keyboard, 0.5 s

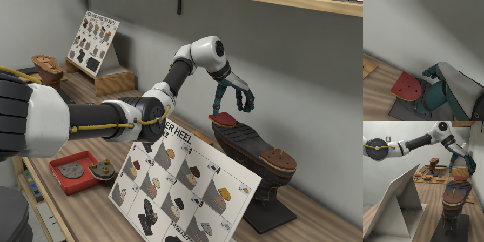R 168 414 943, 0 100 0, 89 0 46, 85, tips 15 -4 124, 20 93 128, 4 98 125, -13 98 121, -28 99 105. Base. Camera 658, 2 44 90, 100 -4 0

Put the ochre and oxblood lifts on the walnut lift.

> a15 f10 w25 index 1 1 0
